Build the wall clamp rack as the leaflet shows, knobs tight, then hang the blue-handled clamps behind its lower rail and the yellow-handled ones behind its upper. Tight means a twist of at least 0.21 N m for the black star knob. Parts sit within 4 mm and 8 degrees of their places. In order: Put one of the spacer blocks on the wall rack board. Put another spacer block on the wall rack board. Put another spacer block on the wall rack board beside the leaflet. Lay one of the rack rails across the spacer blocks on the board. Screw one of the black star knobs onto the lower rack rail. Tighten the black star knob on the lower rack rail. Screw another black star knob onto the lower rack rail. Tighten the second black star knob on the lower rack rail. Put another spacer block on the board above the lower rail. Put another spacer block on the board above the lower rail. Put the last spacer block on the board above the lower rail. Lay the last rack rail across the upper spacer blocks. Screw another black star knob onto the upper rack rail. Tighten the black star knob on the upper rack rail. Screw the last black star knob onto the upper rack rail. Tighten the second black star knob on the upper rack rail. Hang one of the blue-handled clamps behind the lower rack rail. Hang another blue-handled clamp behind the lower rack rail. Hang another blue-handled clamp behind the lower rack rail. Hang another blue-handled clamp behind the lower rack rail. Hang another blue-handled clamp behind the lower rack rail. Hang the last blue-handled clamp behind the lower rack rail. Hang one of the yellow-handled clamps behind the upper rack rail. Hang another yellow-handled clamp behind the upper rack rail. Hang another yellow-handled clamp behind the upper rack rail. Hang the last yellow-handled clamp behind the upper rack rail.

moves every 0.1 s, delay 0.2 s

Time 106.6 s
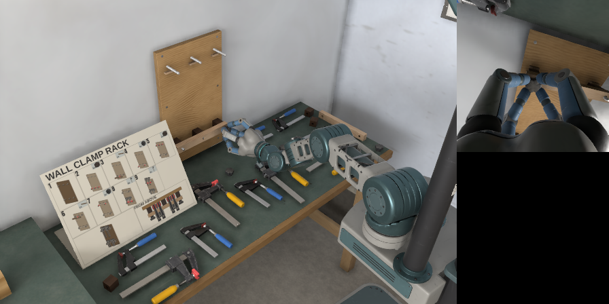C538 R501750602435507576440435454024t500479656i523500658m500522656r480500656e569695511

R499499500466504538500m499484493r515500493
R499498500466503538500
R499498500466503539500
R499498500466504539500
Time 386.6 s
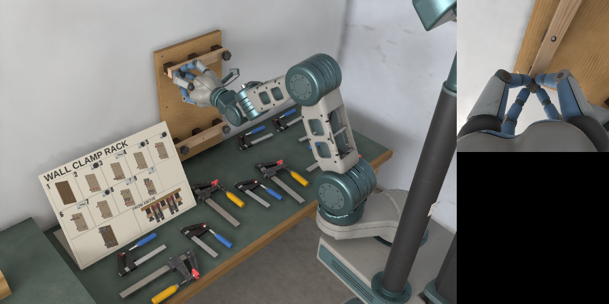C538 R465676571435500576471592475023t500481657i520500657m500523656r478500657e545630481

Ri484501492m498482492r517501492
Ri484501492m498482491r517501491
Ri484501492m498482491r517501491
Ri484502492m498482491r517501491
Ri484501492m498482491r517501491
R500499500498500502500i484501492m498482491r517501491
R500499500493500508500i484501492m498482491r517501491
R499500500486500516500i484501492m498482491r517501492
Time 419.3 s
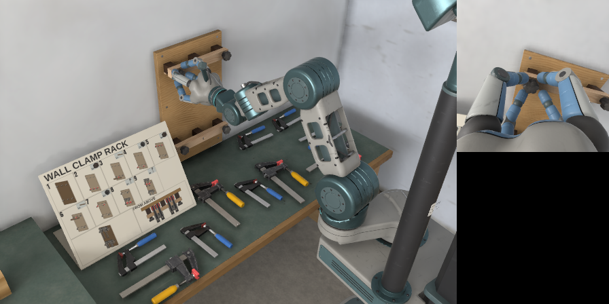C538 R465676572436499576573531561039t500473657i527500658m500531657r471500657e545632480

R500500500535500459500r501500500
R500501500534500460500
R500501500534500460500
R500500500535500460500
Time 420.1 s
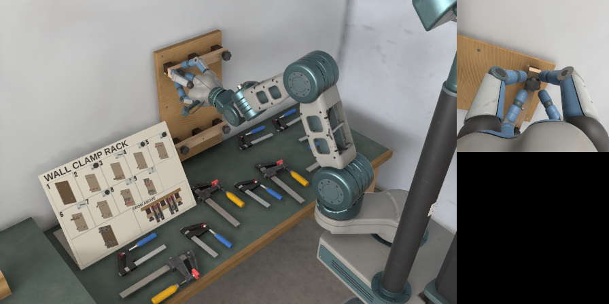C538 R464677572435500576515402512039t500471657i529500658m500529657r471500657e545629484

R500500501535500460500
R500500500534500460500
R500499501535500460500
R500500500535500460500
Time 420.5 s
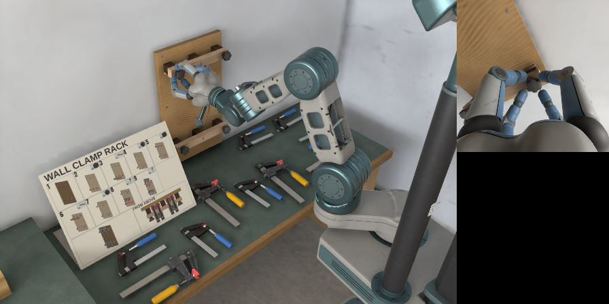C538 R464677572435500576464412469039t500471657i529500658m500529657r471500657e545628486

R500500499535500460500
R500500500535500460500
R500500500535500460500e500500502
R500500500535500460500
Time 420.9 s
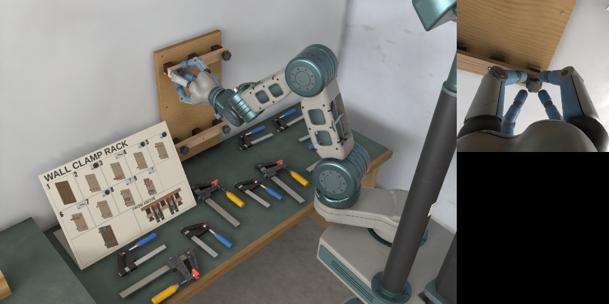C538 R464677572435500576427473437039t500471657i529500658m500529657r471500657e546628488

R500499499535500460500t500501500
R500500501535500460500
R500500501535500461500
R500500500533500462500
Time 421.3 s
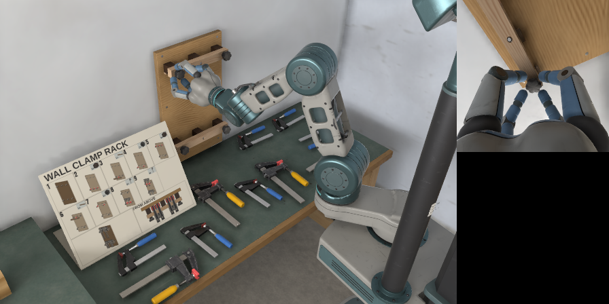C538 R465677572435500576434549443038t500472657i529500658m500529657r471500657e546628490

R500500500527500468500
R500500500520500477500
R500500500511500488500
hold
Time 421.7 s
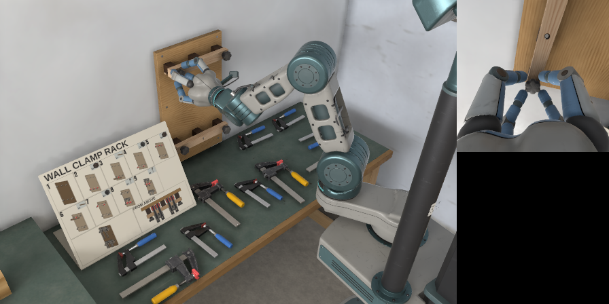C538 R464677572435501576468591472038t500472657i529500658m500529657r471500657e546628492

hold
Rt500505500i494500500m500496501r504500500
hold
Rt500505500i494500500m500496500r504500500
Rt500505500i494500500m500495500r504500500
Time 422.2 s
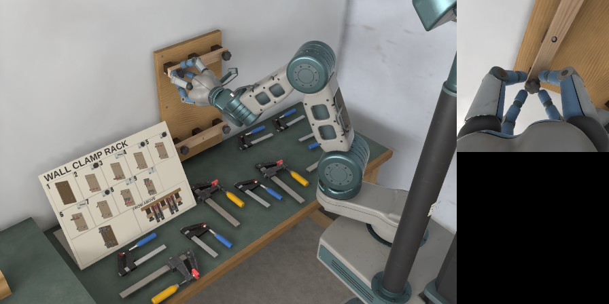C538 R464677572435500576471593475034t500474658i526500658m500527657r473500657e546628492

Rt500505500i494500500m500494500r499500500
Rt500500499i494500500m500499500r499500500
Rt500504498i493500497m500493497r507500497
Rt500508496i489500494m500488494r513500495
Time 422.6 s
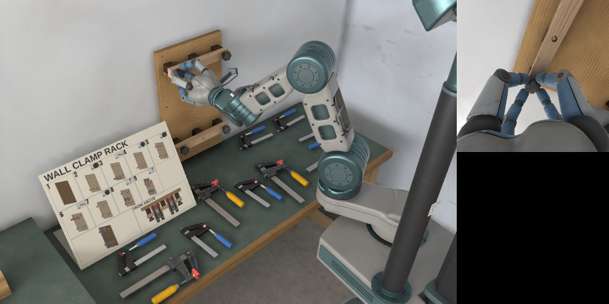C538 R465677572435500576471593475027t500478658i520500659m500524658r473500658e546628492

Rt500509496i488500493m500486493r514500494
Ri488500493m500487494r513500495
R500500501
hold
R499500501
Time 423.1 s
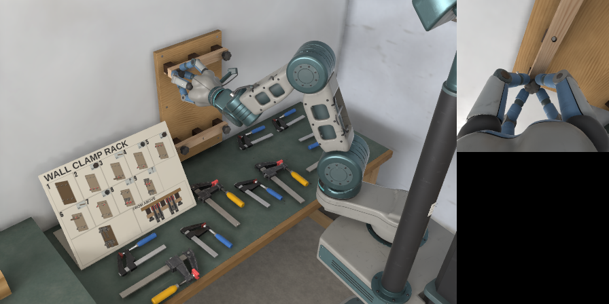C538 R464677572435500576471593475024t500479657i519500657m500523657r476500657e546628492

hold
Ri487500494m500487494
Rt500510496i485500493m500485493r515500494
R500500501499500501500t500511495i484500492m500483492r516500493
R500500501494500507500i483500491m500482491r517500492
R500500501487500515500
R499500501479500524500
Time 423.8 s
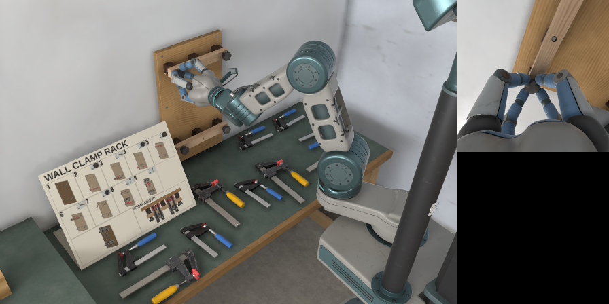C538 R464677572435500576470592474024t500479657i519500657m500523657r476500657e546628492

R500500501473500531500t500510495i485500492m500484492r515500493
R500499500470500534500t500511495i483500491m500482491r517500492
R500499500470500535500
R499499501470500535500
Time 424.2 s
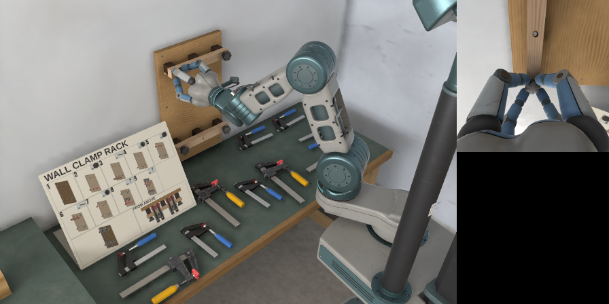C538 R464677572435500576440561448024t500480657i519500657m500523657r476500657e546628491

R500498501469500535500
R500498501469500535500
R500498501470501535500
R501498501470501535500
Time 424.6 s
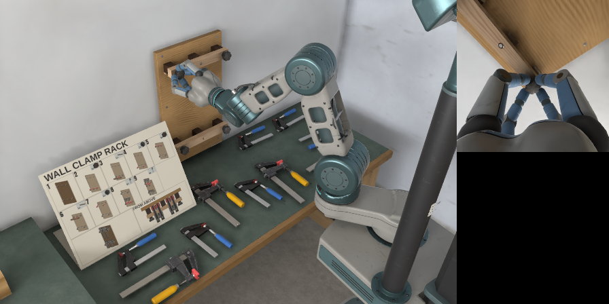C538 R464677572435500576424497435024t500480657i520500657m500523657r477500657e546628489

R501498501470500535500
R501497501470500535500
R501497502470500534500
R501497502470500535500
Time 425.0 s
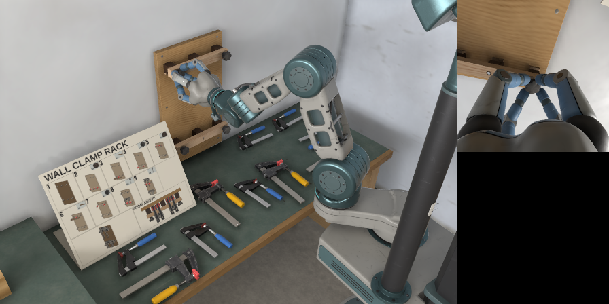C538 R464677572435500576447428455024t500480657i520500657m500522657r477500657e545629487

R502498502470500535500
R502498502470500535500
R502498502470500535500
R502498503469501535500
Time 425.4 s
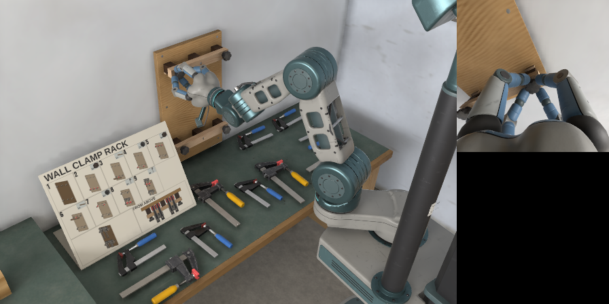C538 R463677572435500576494400495024t500480657i520500657m500522657r477500657e545629485

R502498503469501534500
R503499503470500534500m501483491r516499493
R503499503470500535500m501483491
R503500503470501535500i482499491m501483491r516499493
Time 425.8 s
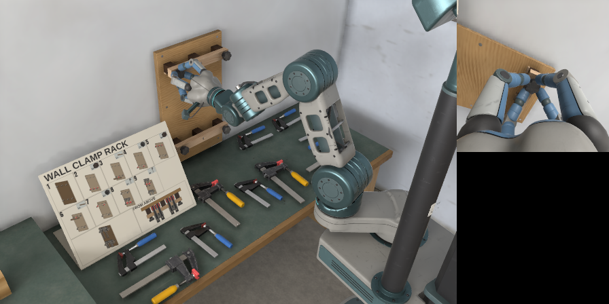C538 R463677572435500576537413533024t500479657i520500657m500522657r477500657e545630484

R503500503470501535500i482499491m502483492r516499493
R502500503469501535500i483499491m502483492r516499493
R502500503469500534500i483499491m502483492r516499493
R502501503470500534500i483499491m502483492r516499493
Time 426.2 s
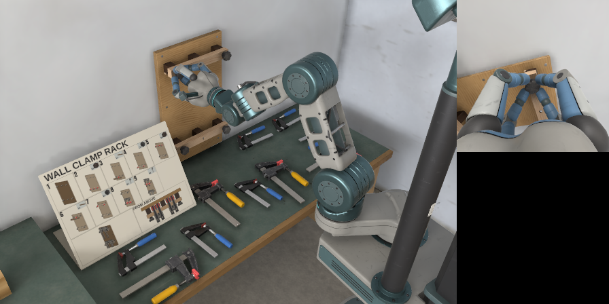C538 R463676572435499576571465561024t500479657i520500657m500522657r477500657e544630482

R502501503470501534500i483499491m502483491r516499492
R502501503469501535500i483499491m502483491r516499492
R502501503470501534500i483499491m502483491r516499492
R502502502476500527500i483499492m502483492r516499493
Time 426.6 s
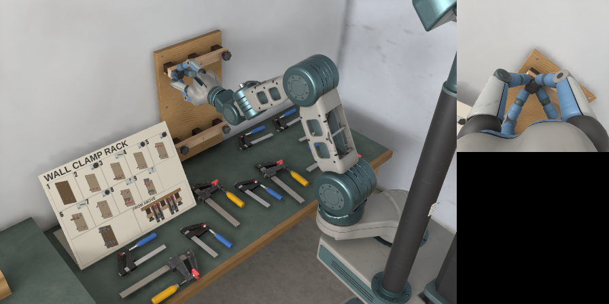C538 R464676572435500576570540560024t500479657i519500657m500522657r476500657e544631481

R501502502483500519500i483499492m502483492r516499493
R501501502490501510500i483499492m502483492r516499493
Ri483499491m502483491r516499492
R501502502500500500500i483499491m502483491r517499492
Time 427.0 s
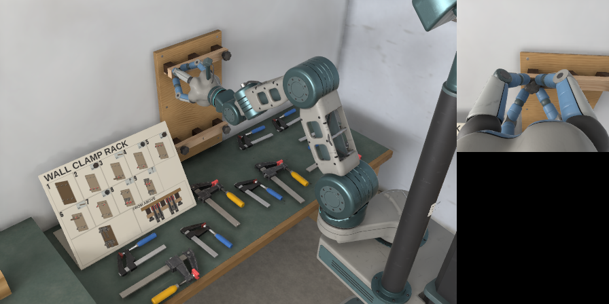C538 R464676572435500576552573544024t500479657i519500657m500522657r476500657e544632480

Ri483499491m502483491r517499492
Ri483499491m502483491r517499492
Rt500508497i487499494m502487494r513499495
R501502501t500503499i496500498m501495498r504500498
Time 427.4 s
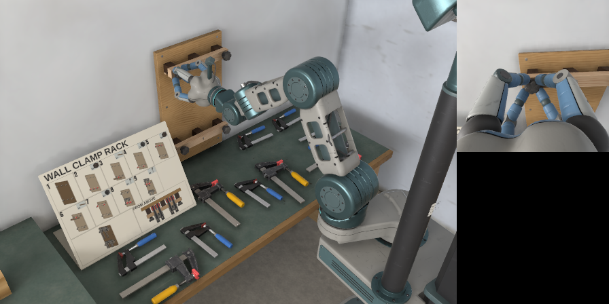C538 R464676572435499576551573545024t500479657i519500657m500522657r476500657e545632481

R500503500501501498500t500499500i501500500m500501500r499500500
R500503499507501492500t500497500i503500500m500503500r497500500
R500503500514500483500t500495500i504500500m500505500r495500500
R500502500522500473500r496500500
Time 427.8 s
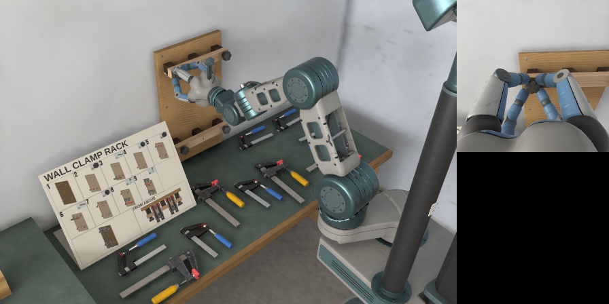C538 R464676572435499576555569547028t500477657i522500658m500524657r475500657e544632480

R500500500529500466500m500501500r499500500
R500499499532500463500r501500500
R500500500533500463500m500499500
R500500500533500463500
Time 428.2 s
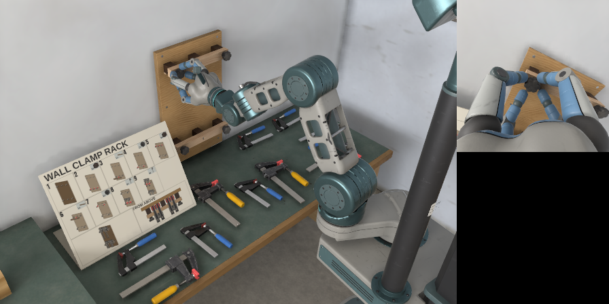C538 R464677572435500576575515564034t500473657i525500658m500527657r472500657e544631482

R499500500532500462500i503500500m500501500
R499500500532500462500t500499500
R500500500533500462500
R501500501533500462500r499500500
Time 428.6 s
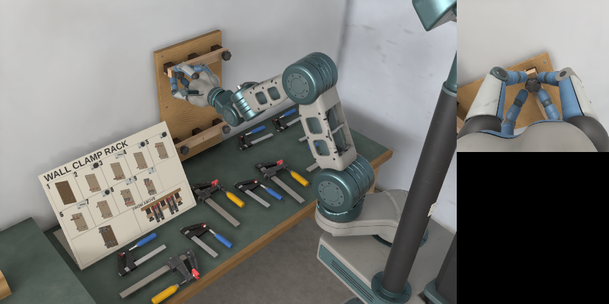C538 R464677572435500576564445554035t500473657i527500657m500527657r473500657e544630483

R500499501533500463500i501500500m500501500
R500500500532500463500
R500500500531500464500t500499500
R500500500526500470500
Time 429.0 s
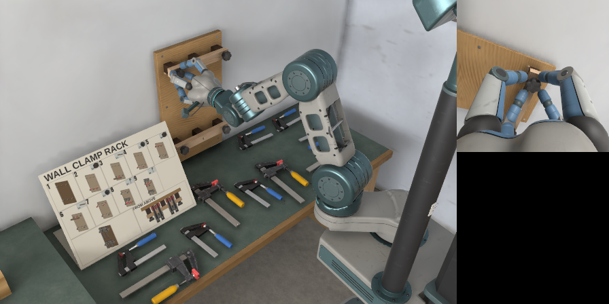C538 R464677572435500576518403515036t500472657i528500658m500528657r472500657e544629485

R500500500519500478500
R500499500510500488500
hold
hold
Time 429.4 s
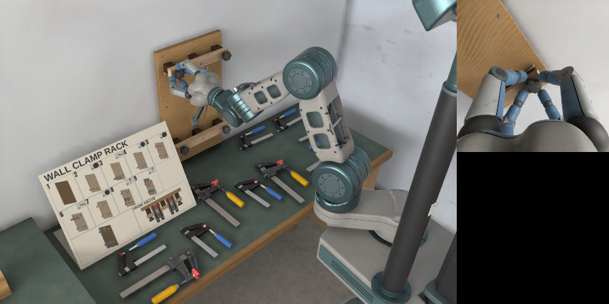C538 R464677572435500576484402486038t500471657i528500658m500528657r472500657e545629486

hold
R500500500t500505500i495500500m500496501r504500501
hold
Rt500505500i495500500r505500500
Rt500505500i495500500m500495500r506500500
Rt500505500i495500500m500494500r506500500
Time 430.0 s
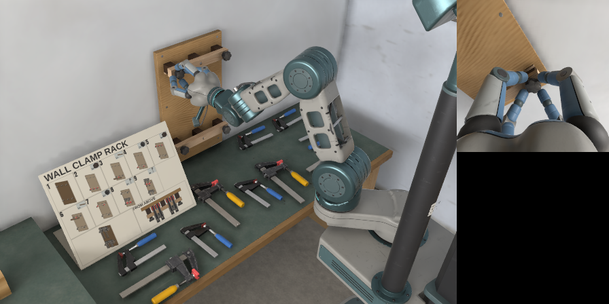C538 R464677572435500576484402487030t500476657i524500658m500525658r475500658e545629486

Rt500505500i499500500m500494500r506500500
Rt500504498i493500497m500493497r507500497
Rt500508495i486500492m500486492r513500492
Rr513500492
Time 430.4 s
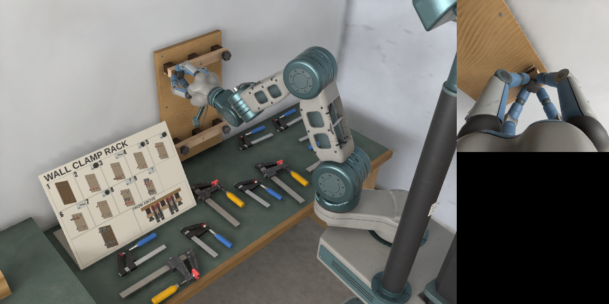C538 R464677572435500576484402487025t500479658i522500658m500522659r478500658e545629486

Ri487500493
R500500500i487500494m500487494r512500494
Rm500486494r513500494
R500500501
hold
R499500501
hold
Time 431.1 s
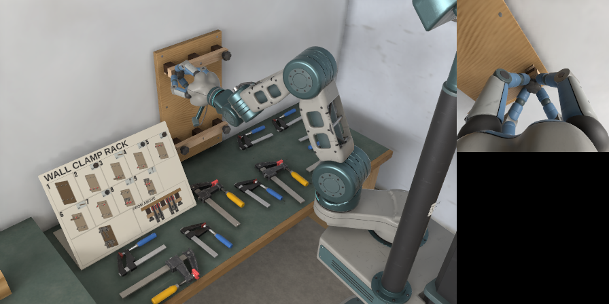C538 R463677572435500576484402487024t500479657i521500657m500522657r479500657e544629487

Rt500508497i486500494m500485493r514500494
R500500501t500510496i484500493m500484492r516500493
R500500501499500501500t500511495i482500491m500482491r518500491
R500500501496500504500
R500500501493500509500
R500500501489500513500
R499500501487500514500
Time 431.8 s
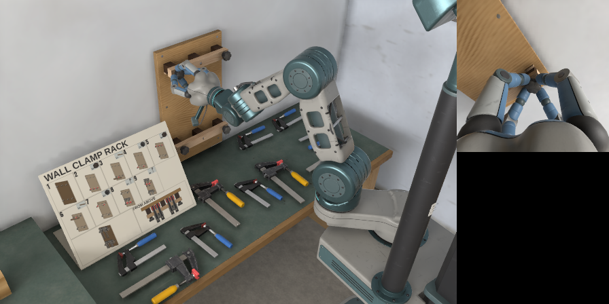C538 R463677572435500576491401492023t500479657i521500657m500522657r479500657e544629486

R500500501487500515500
R500500500487500515500
R500500501487500515500
R500500501487500515500
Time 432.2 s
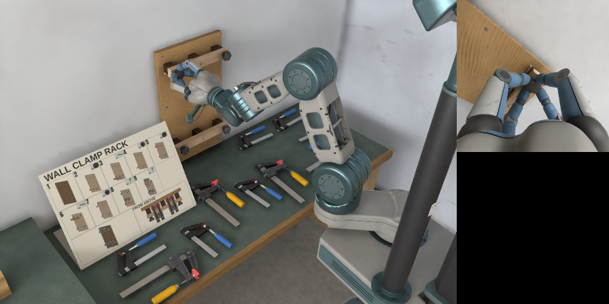C538 R463677572435500576513401511023t500479657i521500657m500522657r479500657e544629486

R500500501487500515500
R500500501486500515500
R500500501486500515500
R500500501489500513500
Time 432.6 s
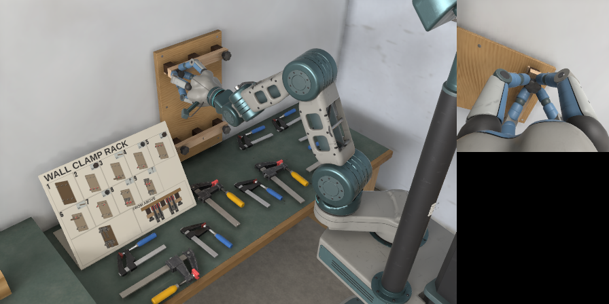C538 R463677572435500576534411529023t500479657i521500657m500522657r479500657e544629485

R500500501492500509500
R500500501495500507500
R500500500501500499500
R500500500503500496500
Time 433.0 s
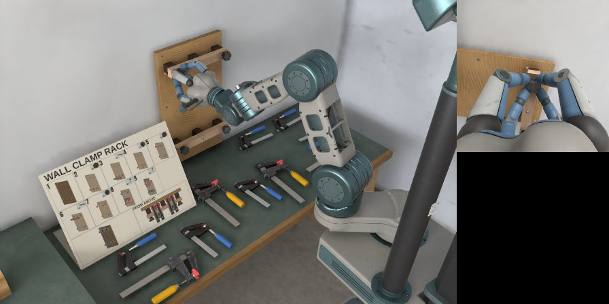C538 R463677572435500576547421540023t500479657i521500657m500522657r479500657e544630485

hold
hold
hold
R500500501498500503500
R500500501496500505500
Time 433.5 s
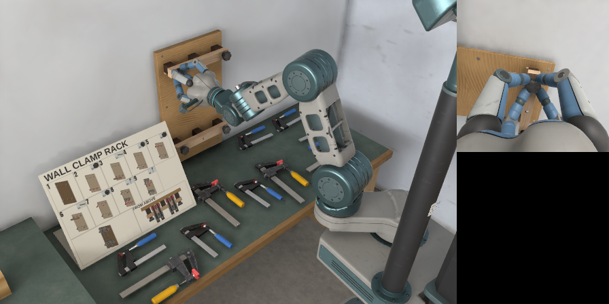C538 R463677572435500576544418537023t500479657i521500657m500522657r479500657e544629485

R500500501494500506500
R500500501494500507500
R500500500495500506500
R500500500496500505500
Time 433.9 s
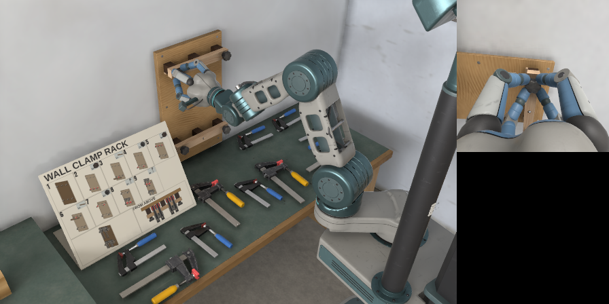C538 R463677572435500576550425543023t500479657i521500657m500522657r479500657e544630484

R500500501497500503500
hold
hold
R500500501497500503500
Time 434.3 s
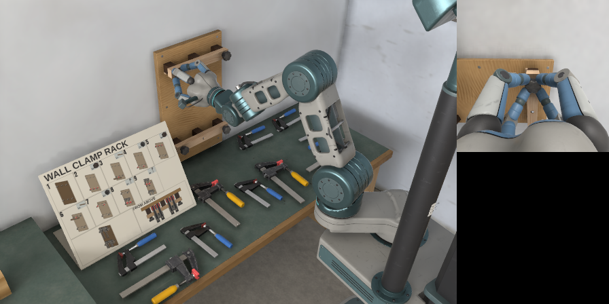C538 R463677572435500576553429545023t500479657i521500657m500522657r479500657e544630484

R500500501495500505500
hold
R500500500499500502500
hold
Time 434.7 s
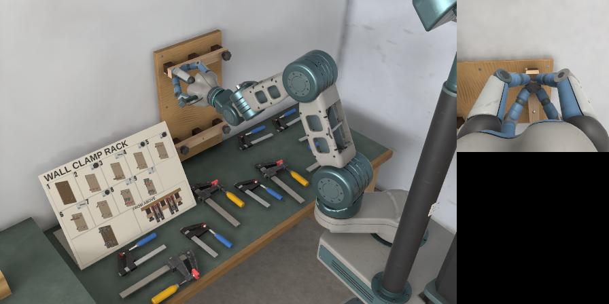C538 R463677572435500576556433548023t500479657i521500657m500522657r479500657e544630484

hold
R500500501496500504500
R500500501494500507500
R500500500495500505500
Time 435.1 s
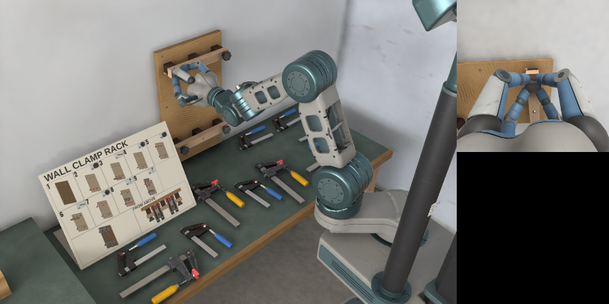C538 R463677572435500576558435549023t500479657i521500657m500522657r479500657e544630484

hold
R500500501499500501500t500510495m501482491
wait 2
Rt500514493i477500488m501476487r523500487
R500500500499500502500t500515493i476500487m501475486r524500487
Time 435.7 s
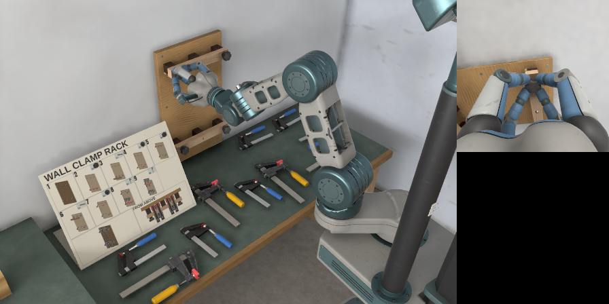C538 R463677572435500576560439551023t500479656i521500657m500522657r479500657e544630484

R500500500497500503500m501475486
R500500500496500504500m501475486
R500500500495500506500
R500500500495500506500
R500500500495500506500m501475486
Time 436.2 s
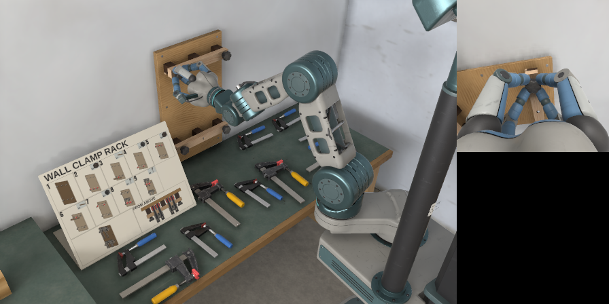C538 R463677572435500576563443553023t500480656i521500657m500521657r479500657e544630484

R500500500495500506500m501475486
R500500500496500504500m501475486
Rm501475486
Rm501475486
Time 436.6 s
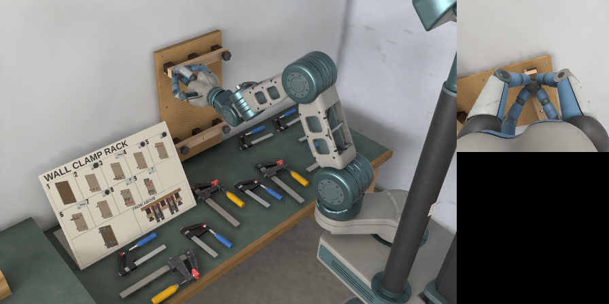C538 R463677572435500576567451556023t500480656i521500657m500521657r479500657e544630483

Rm501475486r524500486
Rm501475486
Rm501475486
Rt500514494i498500498r502500498
Ri504500500r496500500
hold
Ri504500499r496500499
Ri504500499r496500499
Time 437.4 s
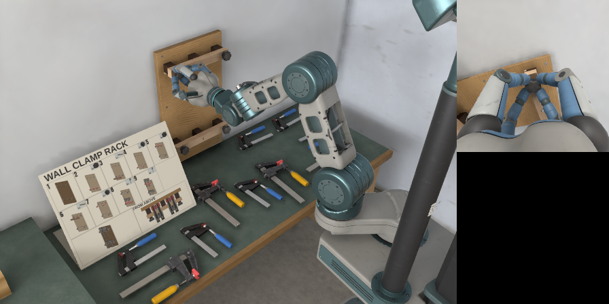C538 R463677572435500576567452557023t500480657i524500657m500521657r476500657e544630483

Ri504500499r496500499
Ri506500500r494500500
hold
hold
